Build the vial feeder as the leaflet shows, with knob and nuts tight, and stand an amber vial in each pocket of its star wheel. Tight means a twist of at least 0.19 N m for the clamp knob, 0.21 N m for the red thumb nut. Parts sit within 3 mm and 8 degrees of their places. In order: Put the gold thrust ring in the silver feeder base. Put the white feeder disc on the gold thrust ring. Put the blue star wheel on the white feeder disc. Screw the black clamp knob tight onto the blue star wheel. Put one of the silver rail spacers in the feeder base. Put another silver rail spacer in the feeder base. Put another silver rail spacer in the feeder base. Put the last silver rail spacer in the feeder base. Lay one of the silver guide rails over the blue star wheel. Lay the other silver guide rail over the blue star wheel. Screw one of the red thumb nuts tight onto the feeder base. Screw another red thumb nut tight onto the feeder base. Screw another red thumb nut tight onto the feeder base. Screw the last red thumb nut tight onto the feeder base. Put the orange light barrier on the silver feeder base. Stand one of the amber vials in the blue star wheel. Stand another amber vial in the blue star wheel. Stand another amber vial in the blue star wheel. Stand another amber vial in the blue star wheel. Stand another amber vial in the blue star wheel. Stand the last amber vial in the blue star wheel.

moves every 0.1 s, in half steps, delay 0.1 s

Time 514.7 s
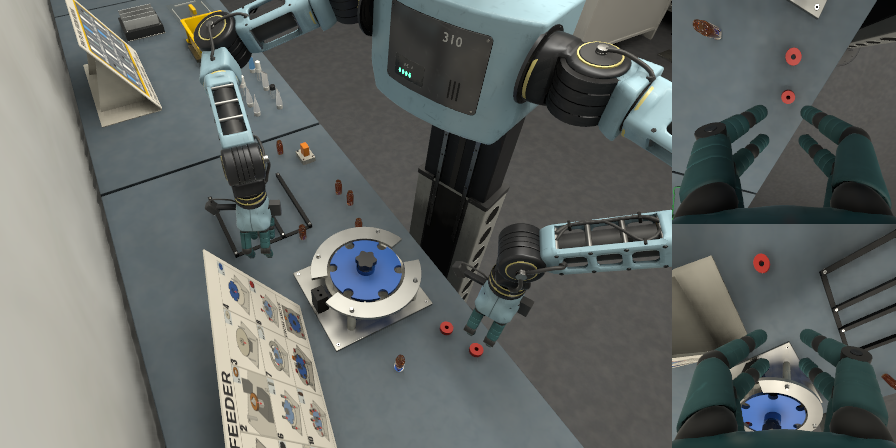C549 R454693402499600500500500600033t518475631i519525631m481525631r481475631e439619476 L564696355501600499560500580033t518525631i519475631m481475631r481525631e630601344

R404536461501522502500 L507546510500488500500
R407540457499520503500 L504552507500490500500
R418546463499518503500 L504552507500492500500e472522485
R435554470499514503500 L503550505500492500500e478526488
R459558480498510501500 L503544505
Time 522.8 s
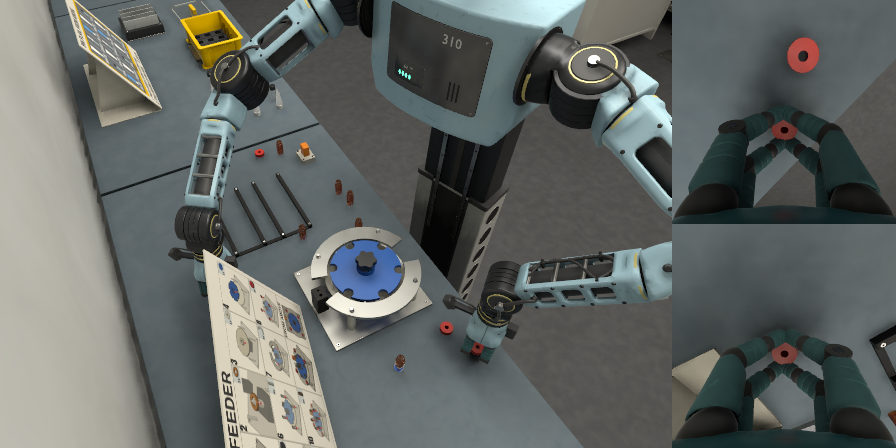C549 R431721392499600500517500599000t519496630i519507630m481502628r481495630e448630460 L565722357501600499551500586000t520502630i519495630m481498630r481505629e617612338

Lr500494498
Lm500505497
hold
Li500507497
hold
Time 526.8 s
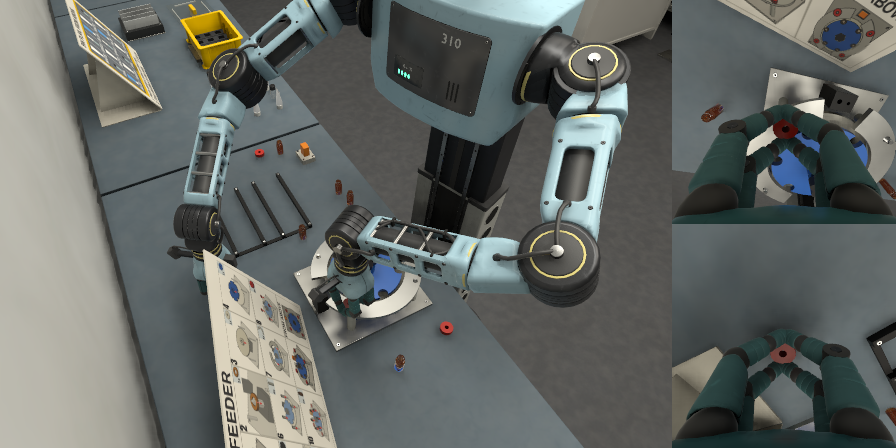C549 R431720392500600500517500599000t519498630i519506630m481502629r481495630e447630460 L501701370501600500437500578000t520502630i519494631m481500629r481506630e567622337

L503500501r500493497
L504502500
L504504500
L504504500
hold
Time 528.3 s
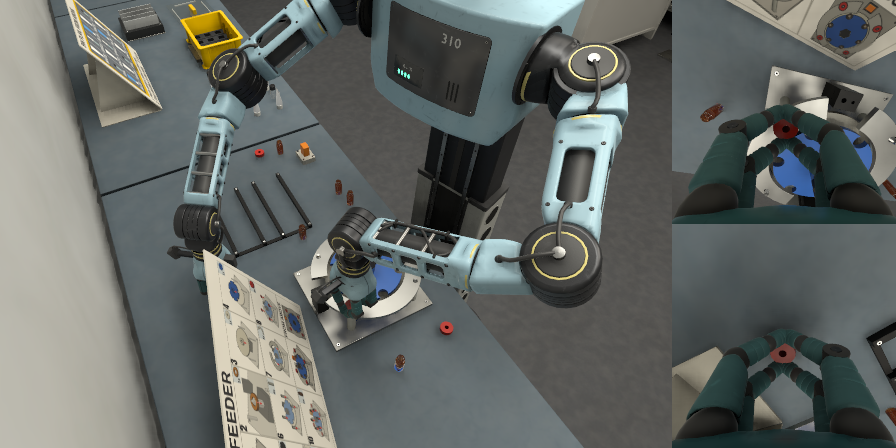C549 R431720392500600500517500599000t519498630i519506630m481502629r481495630e447630460 L502702370501600500437500578000t520503630i519494631m481499629r481506631e568622337

L501506502
L501508502
L500506500
L501506502
L501504502t499495498
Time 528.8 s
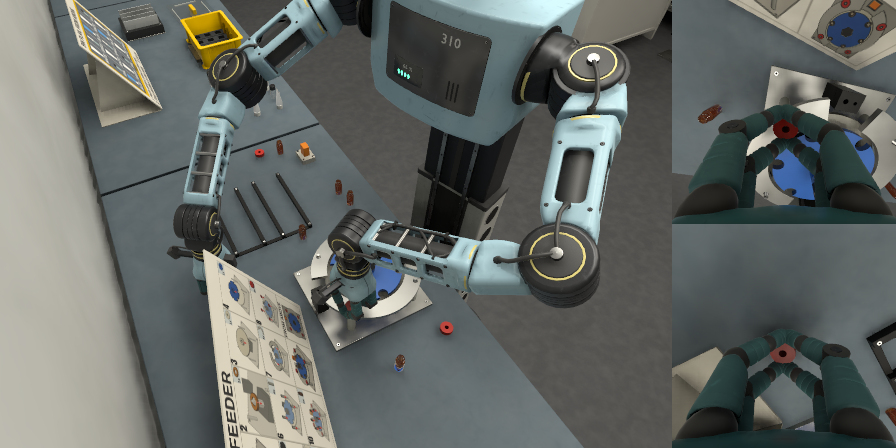C549 R431720392500600500517500599000t519498630i519506630m481502629r481496630e447630460 L502703370501600500437500578000t520503630i519494631m481499629r481506630e568623337

L503498501
hold
hold
hold
hold
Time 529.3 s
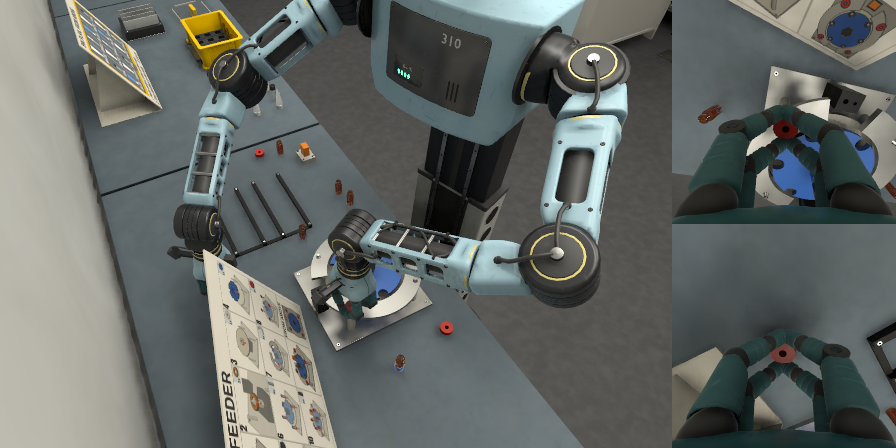C549 R431720392500600500517500599000t519498630i519506630m481502629r481495630e447630460 L502703370501600500437500578000t520503630i519494631m481499629r481506631e568623337

hold
L501500502
hold
L501502502r500492497
hold
L501502502499516498500i500510495r500492496
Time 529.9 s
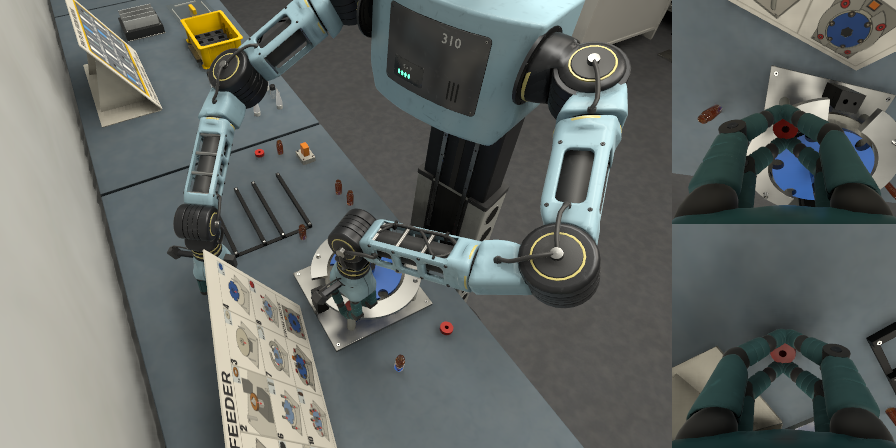C549 R431720392500600500517500599000t519498630i519506630m481502629r481496630e447630460 L502703370501600500437500578000t520502630i519494631m481499629r481506631e568623338

L500502500499548498500m500506497
L500500500500582500500i500511495m500507497r500491496
L500500500500606500500t499494497i500513494m500508496r500489495
L500500500500616500500m500508496
L500502500500620500500r500489494
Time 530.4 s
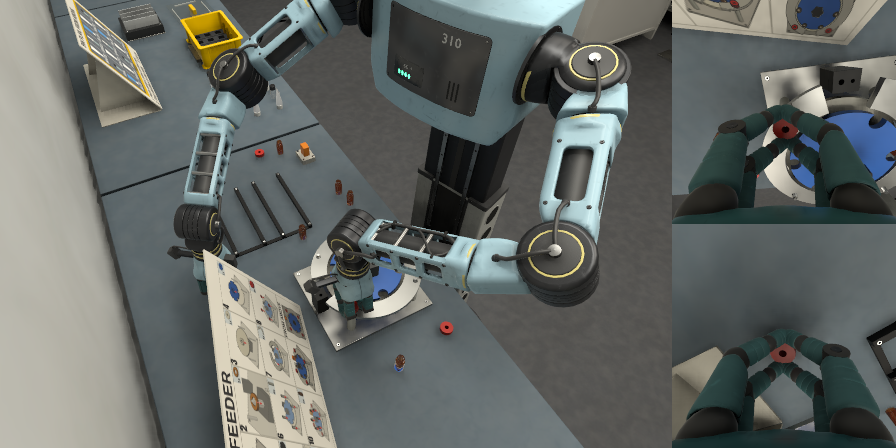C549 R431720392500600500517500599000t519498630i519506630m481502629r481496630e447630460 L502703370501600500474501597000t520502630i519494631m481500629r481506631e567622337

L498500501500620500500
L499500503500620500500r500488494
L499500503500618500500m500508496
L499500503500618500500
L500500504500618500500
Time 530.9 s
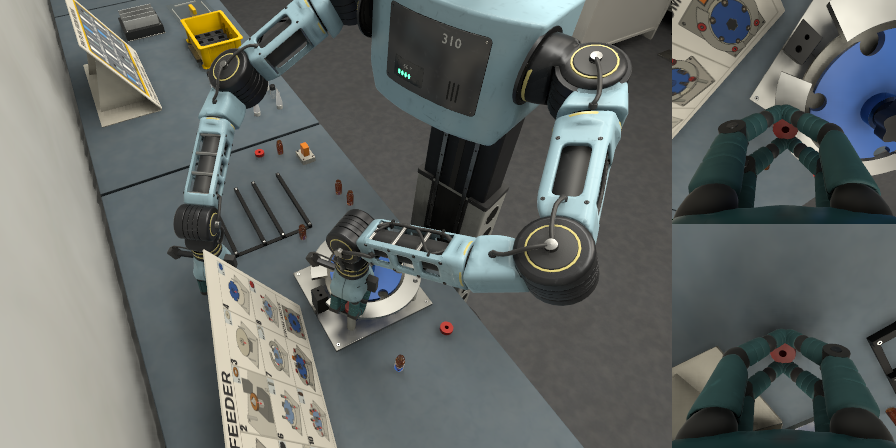C549 R431720392499600500517500599000t519498630i519506630m481502629r481496630e447630460 L502703370501600498552501585000t520502630i519494631m481500629r481507631e565619337

L500500504500620500500
L500500504500620500500
L500500504500620500500
L501500506500618500500
L501500506500618500500
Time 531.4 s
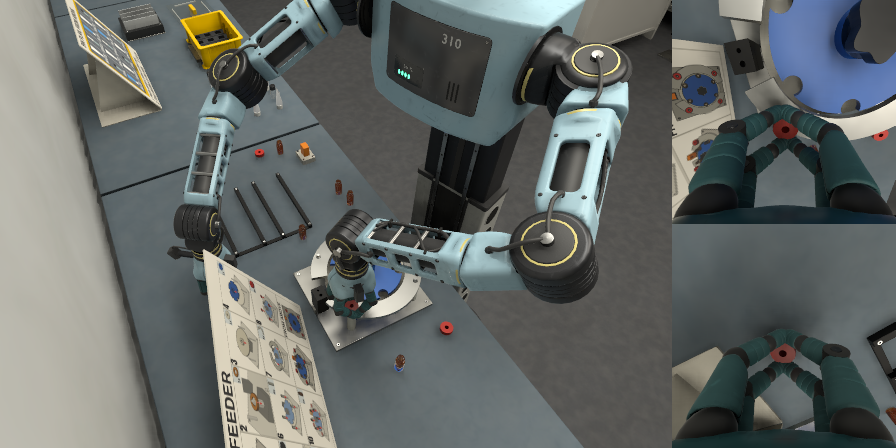C549 R431720392500600500517500599000t519498630i519506630m481502629r481496630e447630460 L502704371499600498596501529000t520502630i519494631m481500629r481507631e564617337

L503500505500620500500
L503500505500620500500
L503500505500620500500
L504500504499618498500
L504500504499618498500
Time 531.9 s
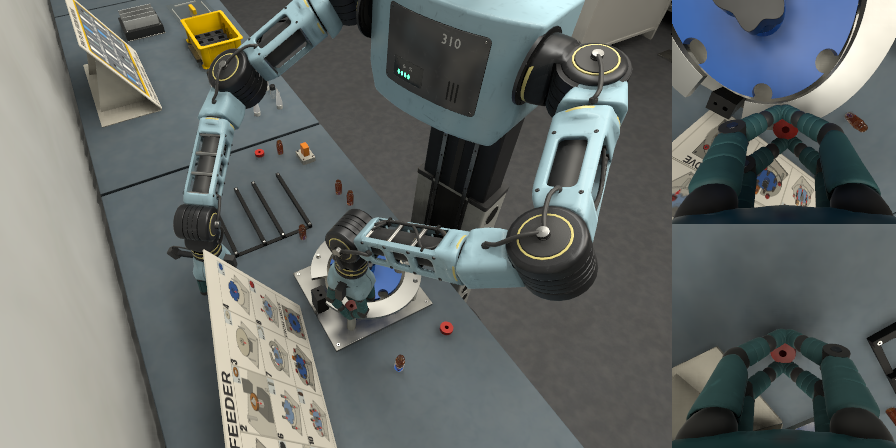C549 R431720392500600500517500599000t519498630i519506630m481502629r481496630e447630460 L502704371498600500583501444000t520502630i519494631m481500629r481507631e562614336

L504502504500620500500
L504500504500620500500
L506500504500620500500
L506500504500618500500
L505500502500618500500
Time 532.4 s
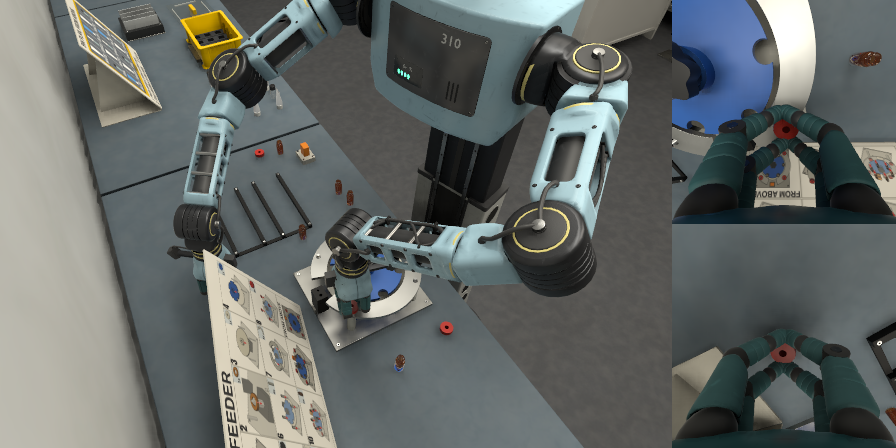C549 R431720392500600500517500599000t519498630i519506630m481502629r481496630e447630460 L502704371499600501517501401000t520502630i519494631m481500629r481508631e561612336

L505502502500618500500
L505500502500620500500
L504500500500620500500
L504500500500620500500
L504502500500620500500
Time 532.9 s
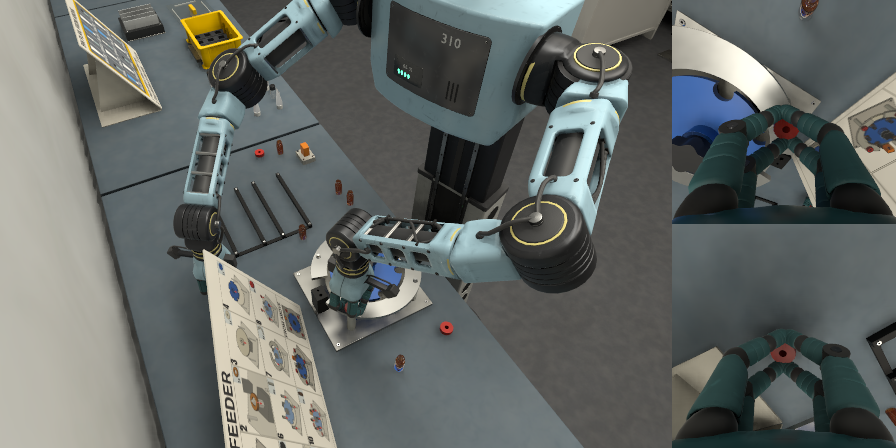C549 R431720393500600500517500599000t519498630i519506630m481502629r481496630e447630460 L503704370500600502440501420000t520502630i519494631m481500629r481508631e560610336

L504500500500618500500
L504500498500618500500
L504500498500618500500
L504500498500604500500
L502500499500570500500
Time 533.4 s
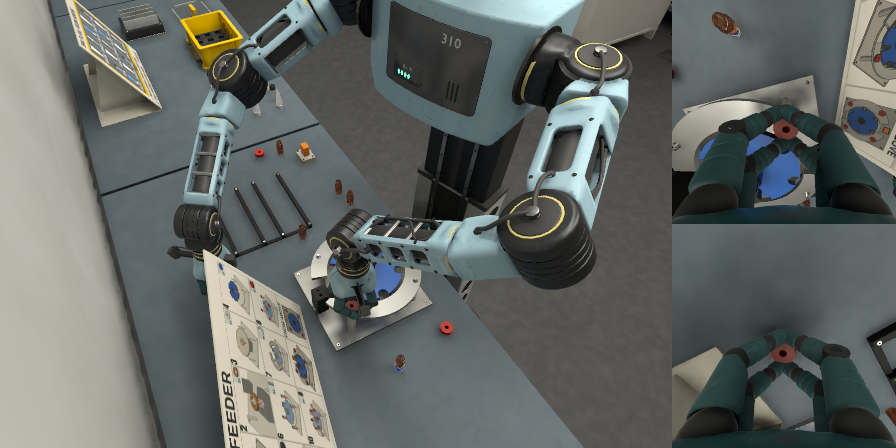C549 R431720392500600500517500599000t519498630i519506630m481502629r481496630e447630460 L502704370501600502401501487000t520502630i519494631m481500629r481508631e559608336

hold
Lt499495498i500511495m500506497r500489495
L503500501t499494497i500512494m500507496r500488494
Li500513494m500508496
Li500512494m500507496r500489494
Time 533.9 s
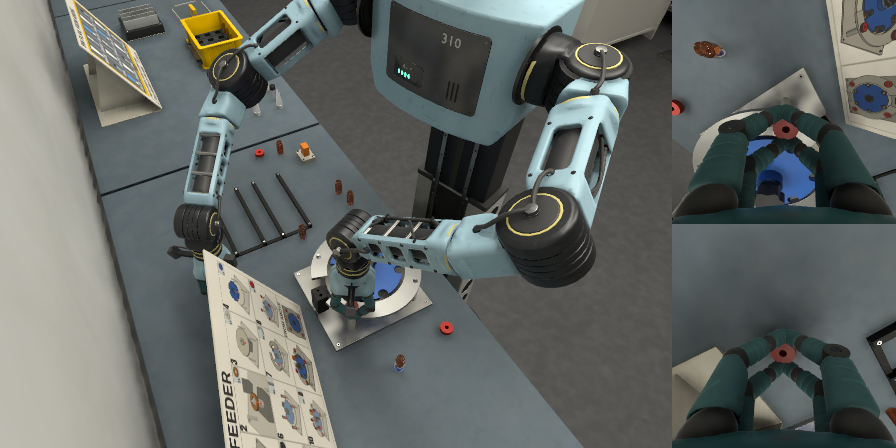C549 R431720393500600500517500599000t519498630i519506630m481502629r481496630e447630460 L502704370501600501401501510000t520502630i519494631m481500629r481507631e558607337

L503498501t499496498i500510495m500505498r500491496
Li500509496m500504498
Li500510495m500505498
Li500509496m500504498
hold
L503498501
hold
Lt499495498i500510495m500506497r500490495
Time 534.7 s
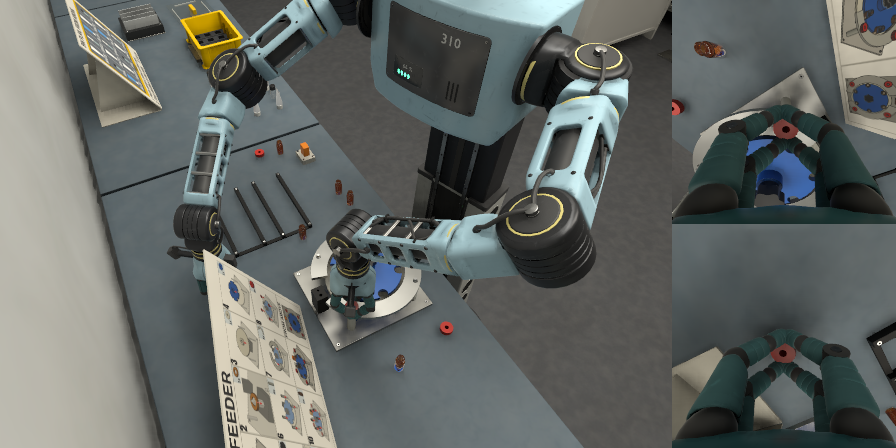C549 R431720392500600500517500599000t519498630i519506630m481502629r481496630e447630460 L502704370502600501400501510000t520502630i519494631m481500629r481507631e558607337

Lm500505497r500491496
Lt499496498i500509496m500505498r500492496
hold
Li500510496r500491496
Li500509496
hold
Lt499495498i500510495m500505497
Lt499496498i500509495
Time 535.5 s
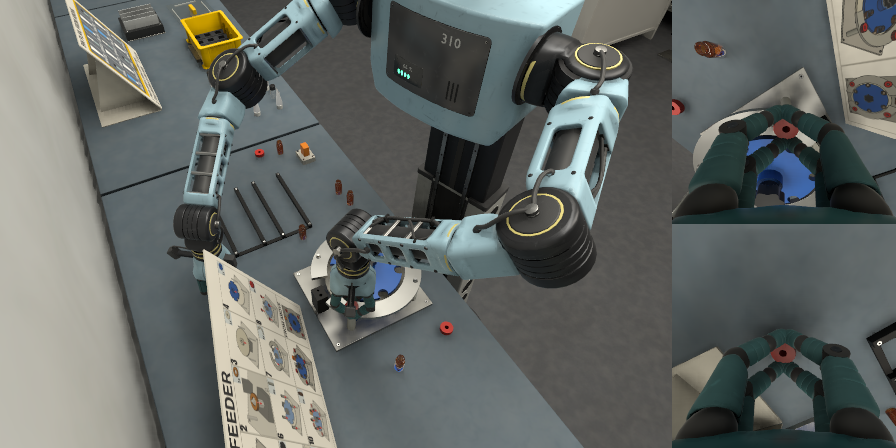C549 R431720392500600500517500599000t519498630i519506630m481502629r481496630e447630460 L502704370501600501400501510000t520502630i519494631m481500629r481507631e558607336

Lt499495498i500510495m500506497r500490495
Lt499496498i500509496m500504498r500492496
Lt499504500i500500498m500496500r500499498
Lt499514501i500490500m500485502r500509500
Lt499517501i500486500m500481502r500513501
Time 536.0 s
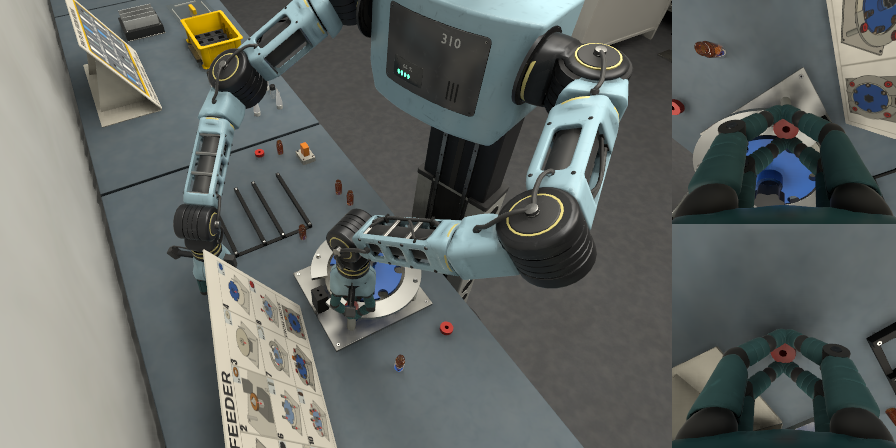C549 R431720392500600500517500599000t519498630i519506630m481502629r481496630e447630460 L502704370502600501400501510000t520504630i519493631m481499629r481507630e558607336

Lt499517501i500485501m500480502r500514501
Lt499512501i500491501r500512501
Lt500504500i500497500m500495500r500504500
Lt500499500
Lm500501500r500498500
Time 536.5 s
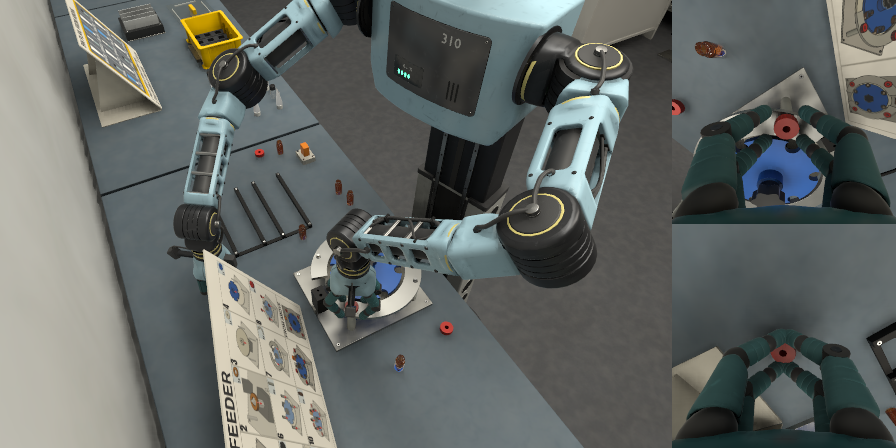C549 R431720392500600500517500599000t519498630i519506630m481502629r481496630e447630460 L502704370501600501400501510027t519522631i519480631m481479631r481522631e558607336

L501498502
L499498503499482503500
L498500501498442501500
L498500501500400500500
L500500500500374500500
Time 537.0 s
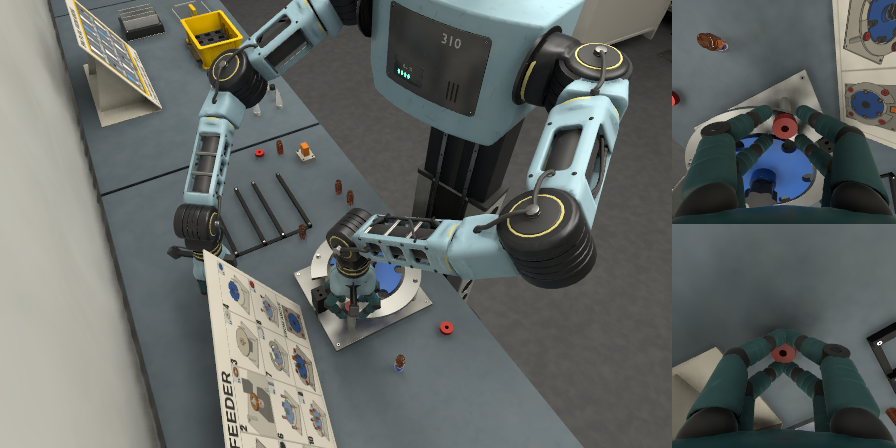C549 R431720392500600500517500599000t519498630i519506630m481502629r481496630e447630460 L502703370501600501400501494024t519520631i519480631m481480631r481520631e558607336

L503500501500364500500e511516499
L504498503500360500500e509514500
L504498503500358500500
L504498503500358500500
L503500501500358500500
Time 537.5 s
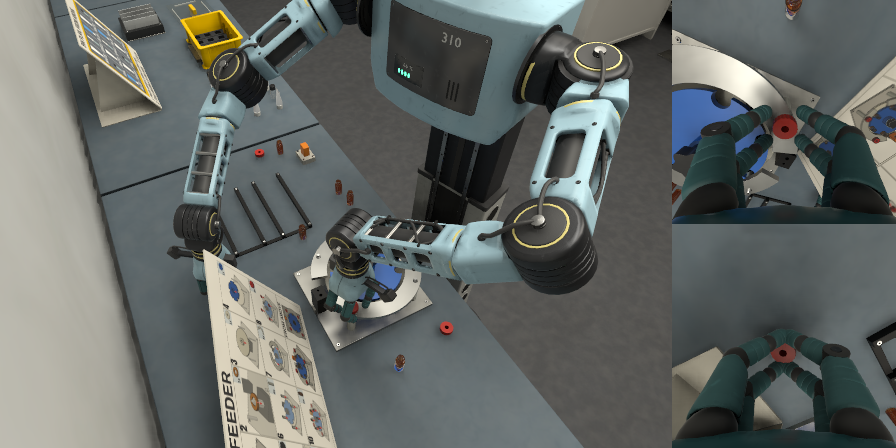C549 R431720392500600500517500599000t519498630i519506630m481503629r481496630e447629460 L503703370500600502444501417024t519520631i519480631m481480631r481520631e560611336

L503500501500360500500
L503500501500360500500e510520502
L503500501500360500500e509518500
L501500502500358500500e509518500
L501500502500358500500e510522502
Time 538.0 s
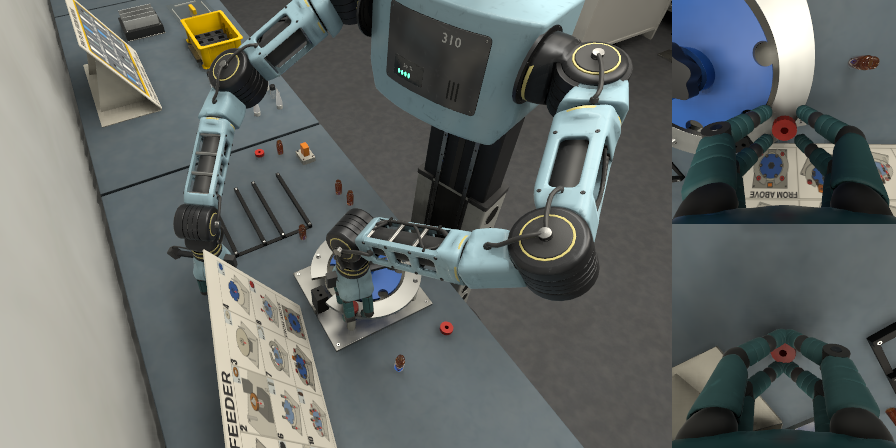C549 R431720392500600500517500599000t519498630i519506630m481503629r481496630e447629460 L503703370499600501527501404024t519520631i519480631m481480631r481520631e563615336

L501498502500358500500e511522504
L503500501500358500500
L502498499498358501500
L502500499500360500500
L502498499500360500500
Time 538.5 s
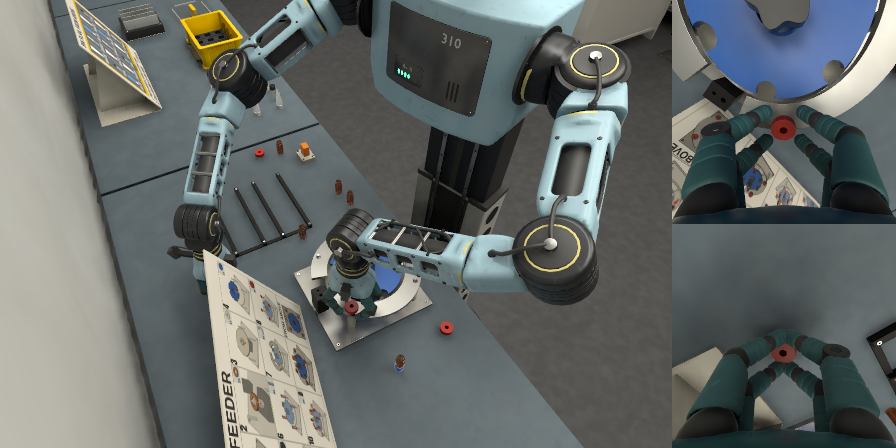C549 R431720392500600500517500599000t519498630i519506630m481503629r481496630e447630460 L503703371499600499594501467024t519520631i519480631m481480631r481520631e565619337

L502500499500360500500e510522506
L503500501498358501500e510522506
L502500504498358501500e508522507
L502500504498358501500e509526509
L502500504500358500500e510526511
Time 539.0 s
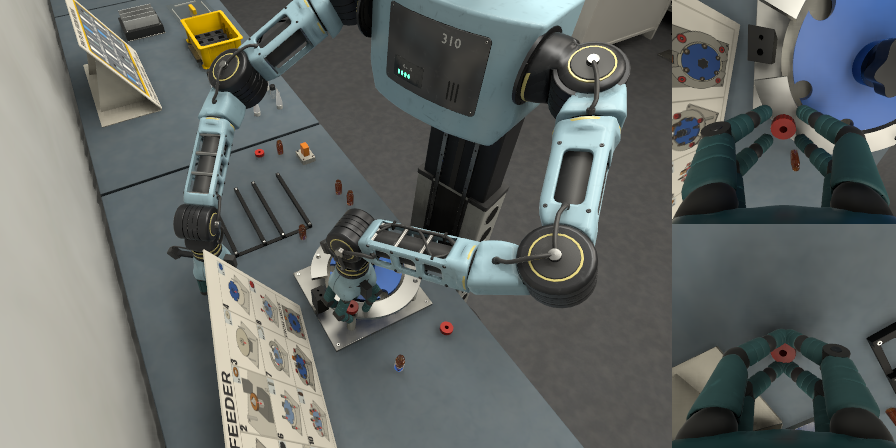C549 R431720392500600500517500599000t519498630i519506630m481503629r481496630e447630460 L502704371501600498575501566024t519520631i519480631m481480631r481520631e568624338

L502502504500360500500e510528511
L501500502500360500500e511528512
L501500502498360501500e511528512
L502498499498358501500e511528512
L503498501498378501500e510524511
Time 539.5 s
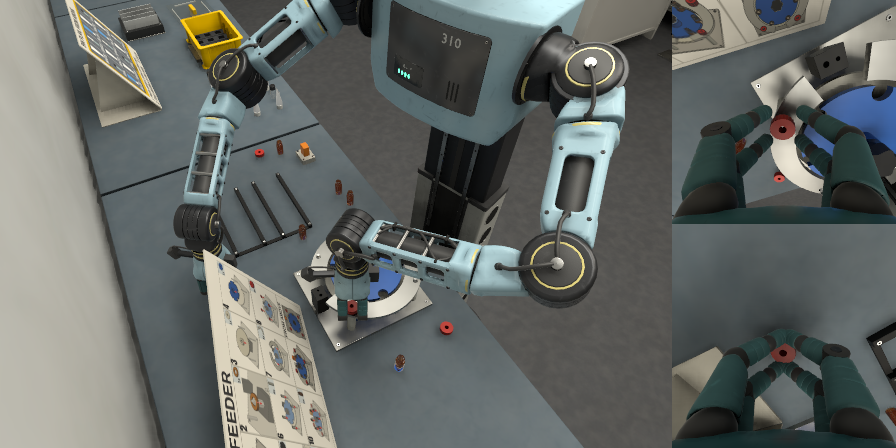C549 R431720392500600500517500599000t519498630i519506630m481503629r481496630e447630460 L501704371502600500490501599024t519520631i519480631m481480631r481520631e570629340

L503498501500418500500
L503498501500458500500
hold
hold
hold
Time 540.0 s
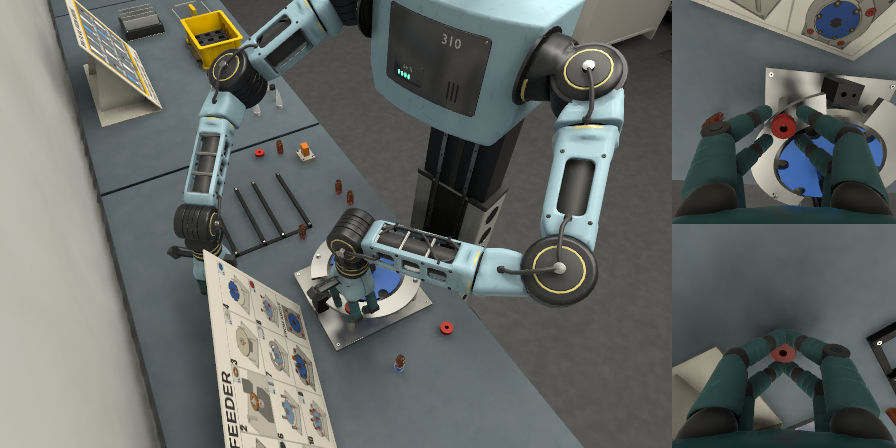C549 R431720392500600500517500599000t519498630i519506630m481503629r481496630e447630460 L501703370502600500447501585024t519520631i519480631m481480631r481520631e571632341

hold
Lt500495500i500505500m500505500r500495500
hold
Lt500495500r500495500
Lt500495500i500505500m500505500r500494500
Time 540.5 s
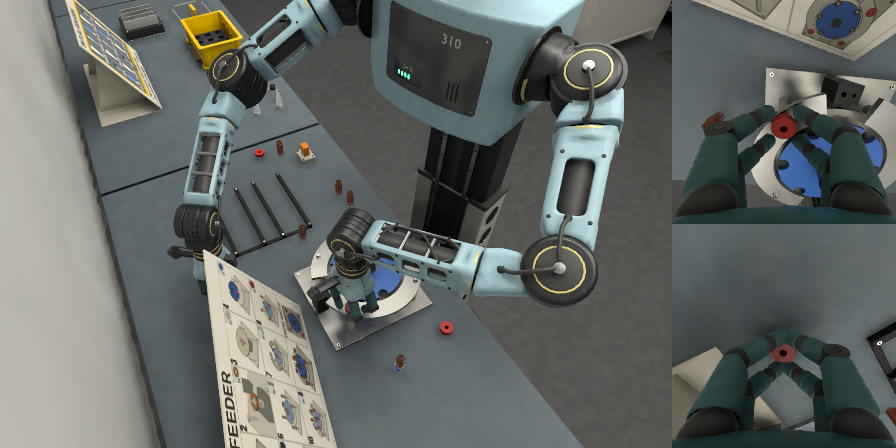C549 R431720392500600500517500599000t519498630i519506630m481503629r481496630e447630460 L501703370502600500447501585016t519516631i519484631m481483631r481516631e571632341

Lt500495500i500505500m500505500r500495500
Lt500495500i500505500m500505500r500495500
Lt500495500i500505500m500505500r500494500
Lt500495500i500505500m500505500r500495500
Lt500495500i500501500m500505500r500494500
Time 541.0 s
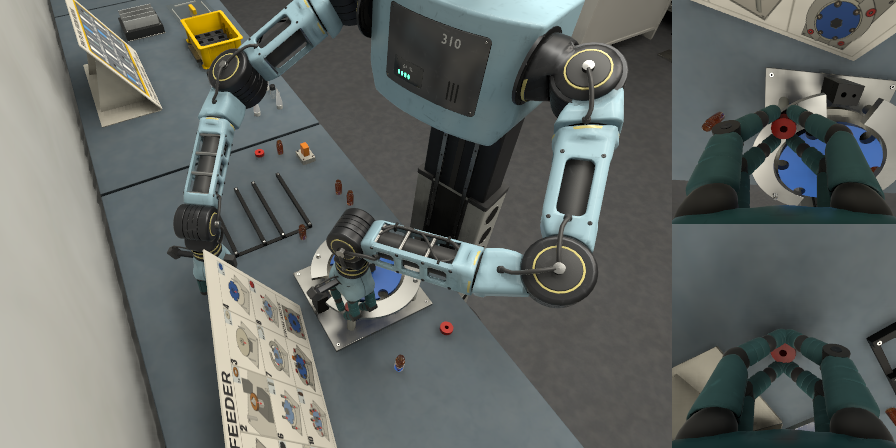C549 R431720392500600500517500599000t519498630i519506630m481503629r481496630e447630460 L501703370502600500447501585004t519510631i519489631m481490631r481510631e571632341

Lt500495500m500505500r500499500
L503502501t500498499i500504499m500502499r500497499
Lt500495497i500509497m500506497r500492496
L503502501t500492495i500514494m500511494r500487493
Lt500491496i500515493m500512494r500486493
hold
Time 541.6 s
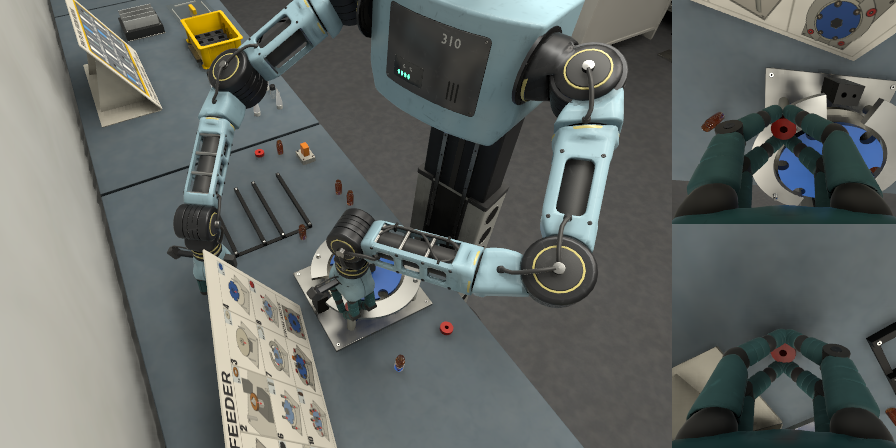C549 R431720393500600500517500599000t519498630i519506630m481503630r481496630e447630460 L501704370502600500447501585000t519506631i519491631m481493631r481506631e571633341

hold
Lm500511495
hold
hold
L502502504
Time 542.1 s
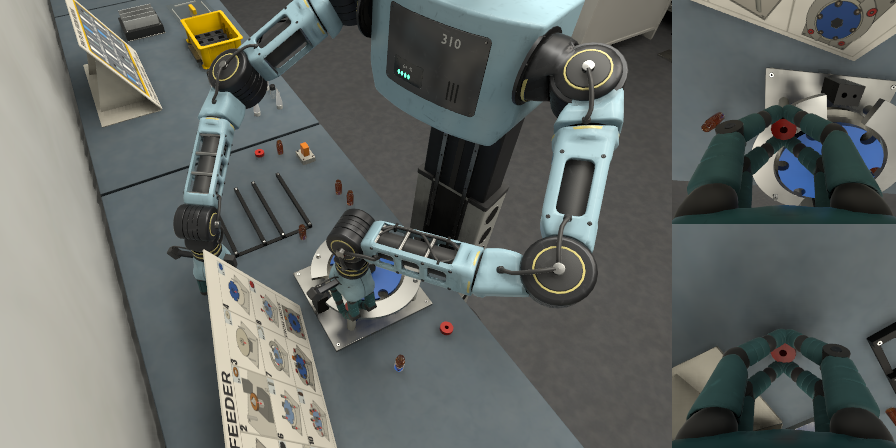C549 R431720392500600500517500599000t519498630i519506630m481503630r481496630e447630460 L501704370502600500447501585000t519505630i519492631m481494630r481506631e571633341

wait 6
L503500501
hold
L503500501500520500500
L502500504500558500500
L502500504500598500500
L501500502500624500500t499494497
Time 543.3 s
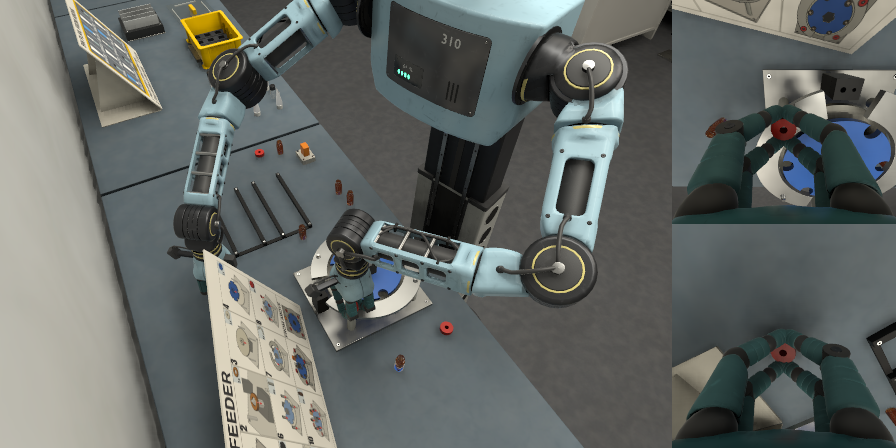C549 R431720392500600500517500599000t519498630i519506630m481503630r481496630e447630460 L501704370502600500461501592000t519504630i519492631m481494630r481506630e571632341

L503500501501634502500m500511495
L503500501501638502500
L503500501500638500500
L501498502500640500500
L501498502500640500500
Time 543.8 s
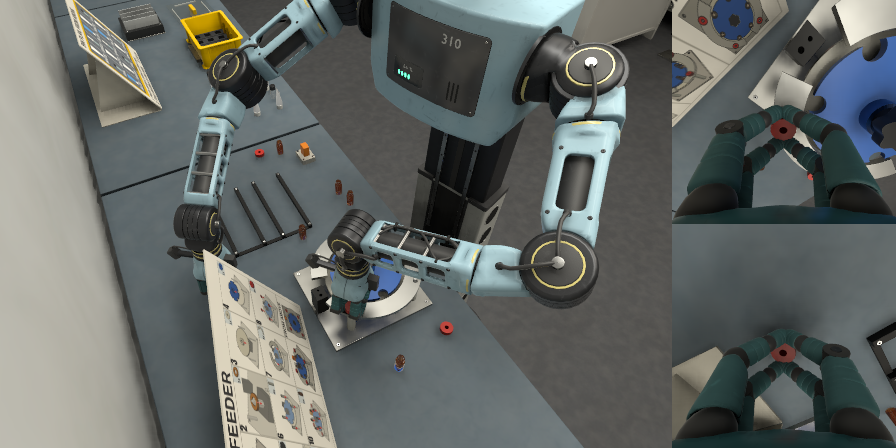C549 R431720392500600500517500599000t519498630i519506630m481503630r481496630e447630460 L502704371501600499548501588000t519504630i519492631m481496629r481503630e570628340

L501500502500640500500
L502500504500640500500
L502500504500640500500
L502500504500640500500
L502500504499638498500
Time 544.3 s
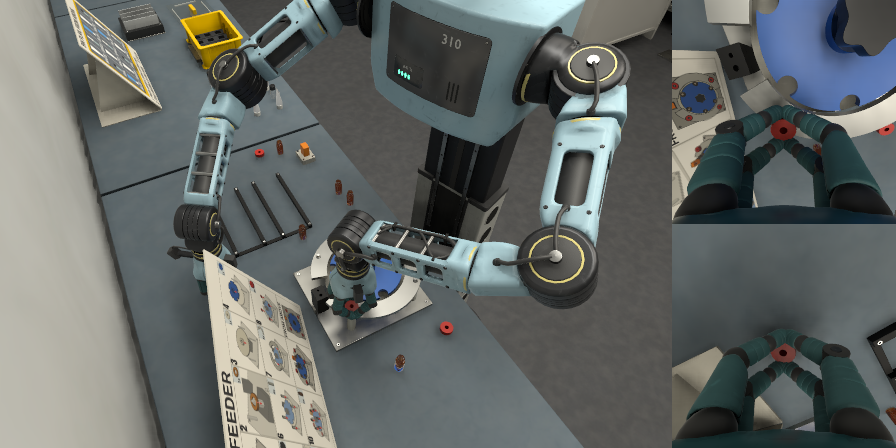C549 R431720392500600500517500599000t519498630i519506630m481503630r481496630e447630460 L502704371499600499598501521000t519504630i519492631m481496629r481503630e568625338

L502500504499638498500
L502500504499638498500
L502500504500640500500
L502500504500640500500
L502500504500640500500
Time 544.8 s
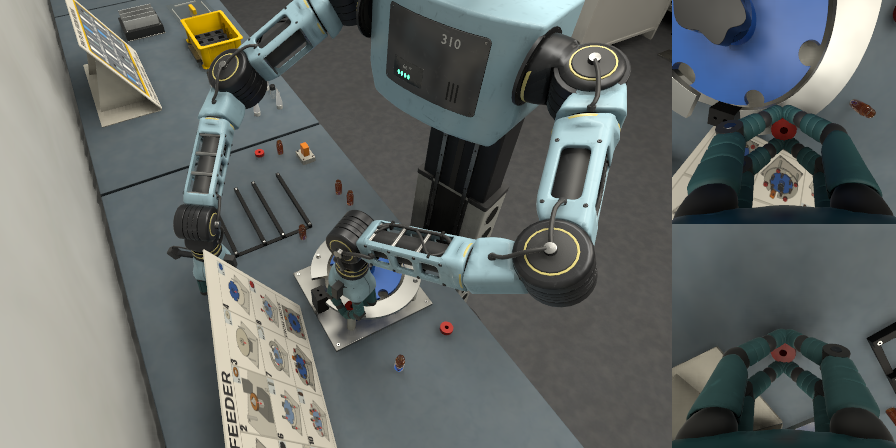C549 R431720392500600500517500599000t519498630i519506630m481503630r481496630e447630460 L502704370499600500575501434000t519504630i519492631m481497629r481503630e566621337

L502500504500640500500
L504500503500640500500
L504500503500640500500
L504500503500640500500
L504500503500640500500
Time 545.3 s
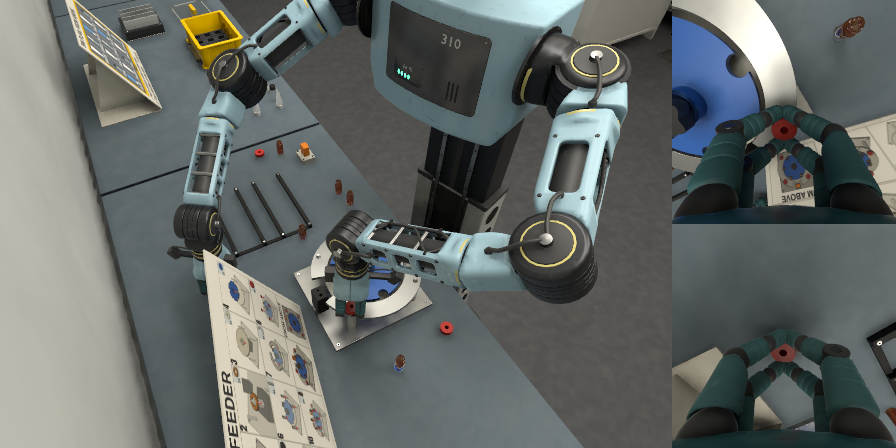C549 R431720392500600500517500599000t519498630i519506630m481503630r481496630e447630460 L502704370499600501480501402000t519504630i519493630m481497629r481504630e564617337

L504500503500640500500
L503500501500640500500
L503500501500638500500
L503500501500638500500
L503500501500640500500
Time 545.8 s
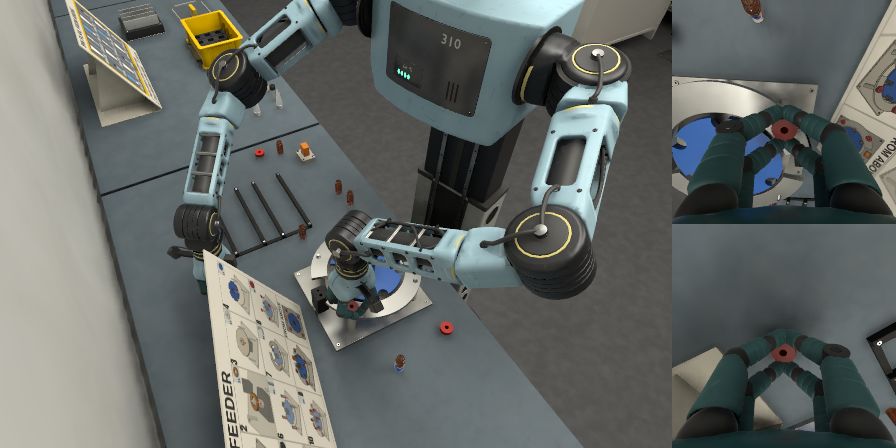C549 R431720393500600500517500599000t519498630i519506630m481503630r481496630e447630460 L502704370500600502413501450000t519504630i519493630m481497629r481504630e562614336

L501500502501640502500
L501500502501620502500
L501500502501580502500
L502498504498542501500i500511495
hold
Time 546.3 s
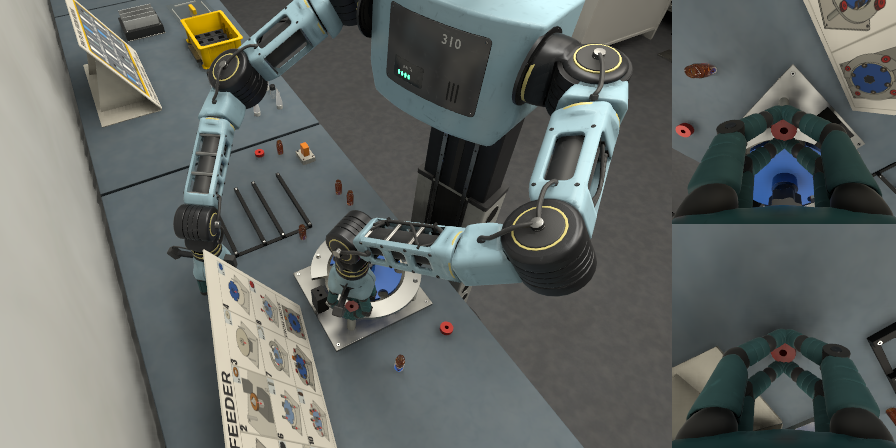C549 R431720392500600500517500599000t519498630i519506630m481503630r481496630e447630460 L502704370501600501406501535000t519503629i519494630m481497629r481504630e560611336

hold
hold
hold
Lt499497499i500509496m500507497r500491496
Lt499504500i500501498m500498499r500500498
Lt499513502i500490501m500488502r500511501
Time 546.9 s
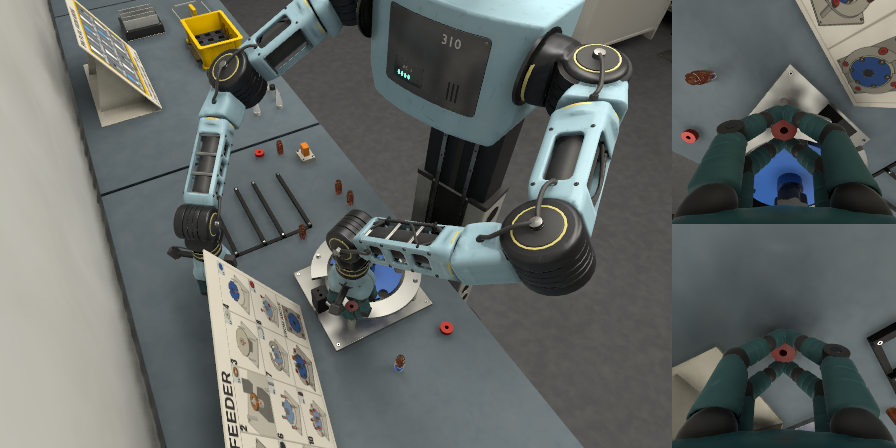C549 R431720392500600500517500599000t519498630i519506630m481503630r481496630e447630460 L502704370501600500408501539000t519503629i519494630m481497629r481504630e560611336

Lt499516501i500486501m500483502r500516501
Lt499516502i500486501m500482502r500518502
L503500501t500510501i500488501m500487501
Lt500503500i500496500m500495500r500505500
Lm500500501r500501500
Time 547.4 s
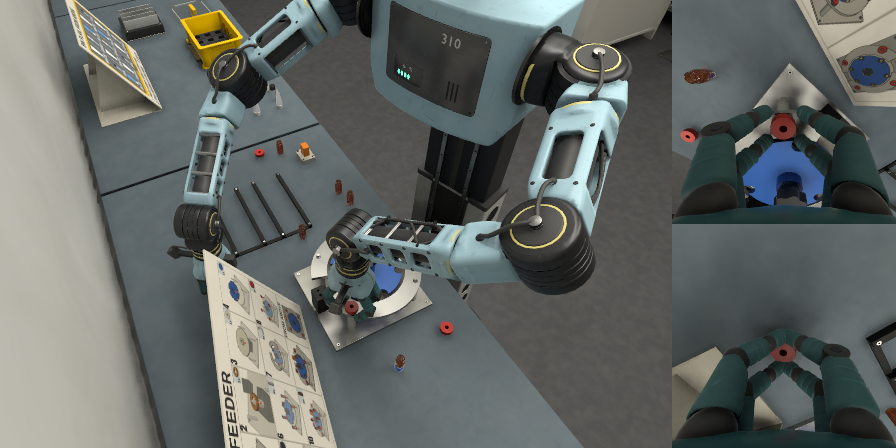C549 R431720393500600500517500599000t519498630i519506630m481503630r481496630e447630460 L502704370501600500408501539026t519521631i519479631m481479631r481521631e560611337

Li500502500m500502500r500498500
Lt500499500
L503498501500480500500r500499500
L503498501500440500500e503504501
L503498501500400500500e506510499
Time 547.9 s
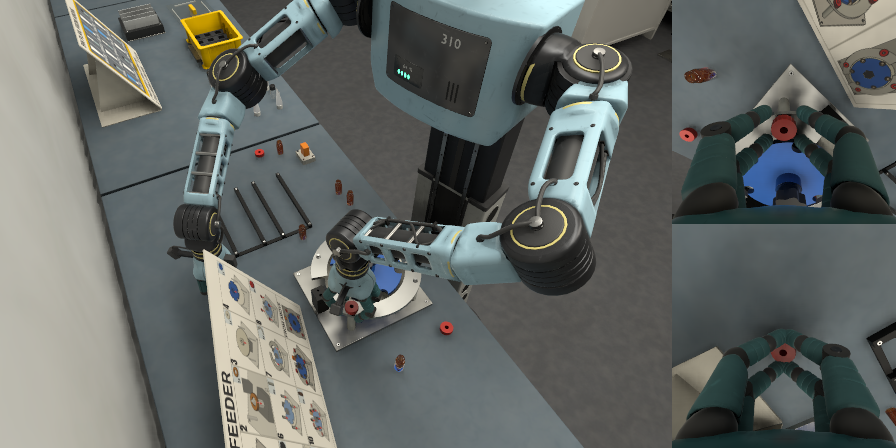C549 R431720392500600500517500599000t519498630i519506630m481503630r481496630e447630460 L502704370501600501407501538024t519520631i519480631m481480631r481520631e560611336

L503498501500372500500e507514501
L503498501500362500500
L501498502500358500500
L503500501500356500500
L503500501500356500500
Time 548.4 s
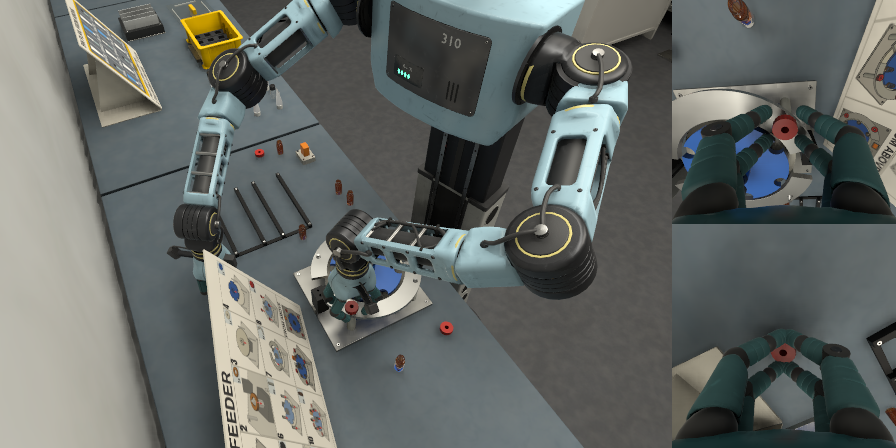C549 R431720392500600500517500599000t519498630i519506630m481503630r481496630e447630460 L502704370501600502408501461024t519520631i519480631m481480631r481520631e562614336

L501498502500356500500e511522504
L501500502500356500500e509520504
L501500502500356500500e509520504
L503500501500358500500e511522504
L503500501498358501500
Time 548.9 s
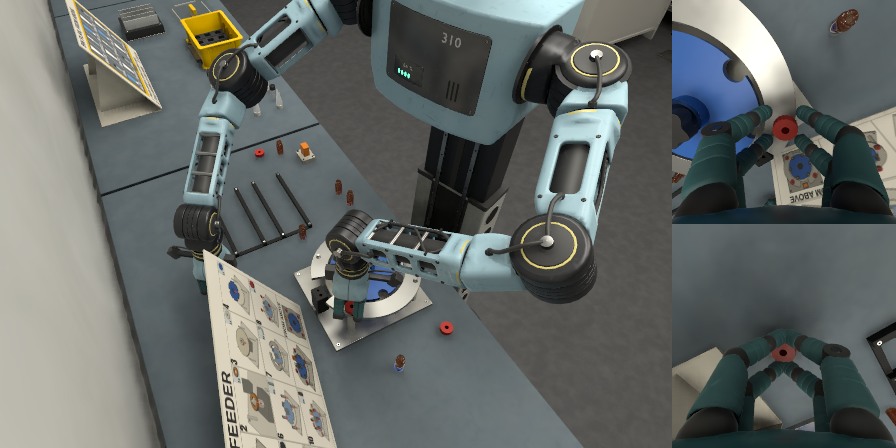C549 R431720392500600500517500599000t519498630i519506630m481503630r481496630e447629460 L503704370499600501490501400024t519520631i519480631m481480631r481520631e564618337

L503500501500358500500
L503500501500356500500
L503500501500356500500
L503500501500356500500e511524508
L501498502498356501500
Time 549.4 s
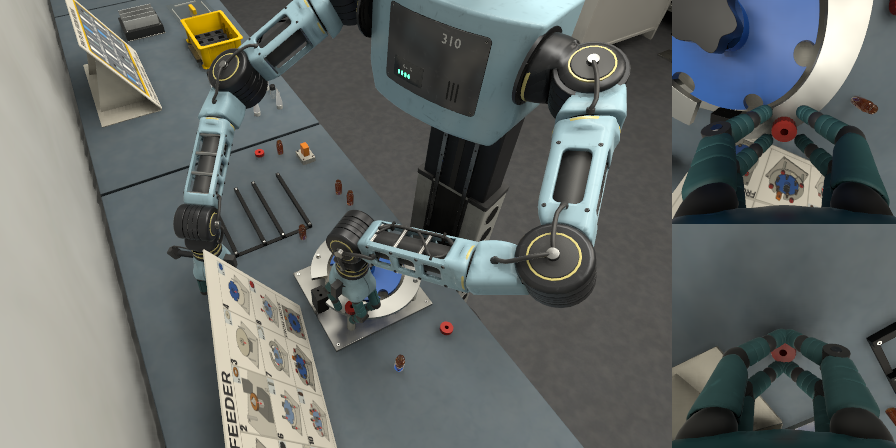C549 R431720392500600500517500599000t519498630i519506630m481503630r481496630e447630460 L503704371499600500577501436024t519520631i519480631m481480631r481520631e567624338

L501498502498356501500
L501500502500358500500
L503500501500358500500
L502500499500358500500e512526510
L503500501498356501500e512524510
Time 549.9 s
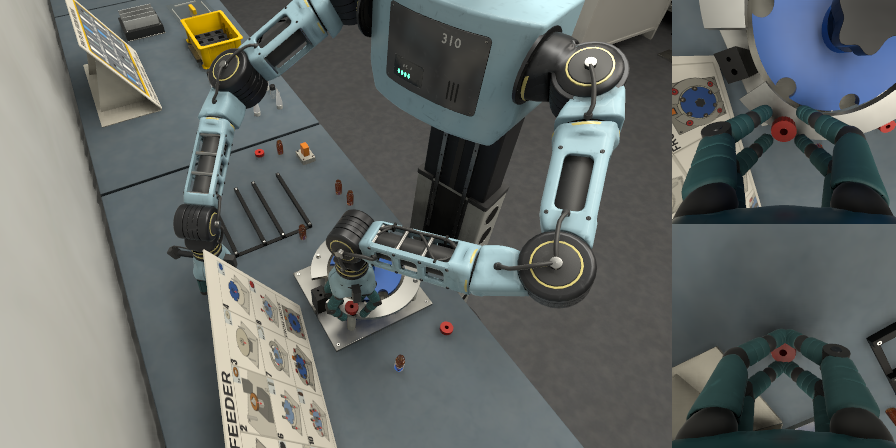C549 R431720392500600500517500599000t519498630i519506630m481503630r481496630e447630460 L502704371500600499596500527024t519520631i519480631m481480631r481520631e570629340

L503500501498356501500e511524512
L504500503498356501500e512528514
L504500503500356500500e513530516
L504500503500356500500e512530519
L501500502498358501500e510530520
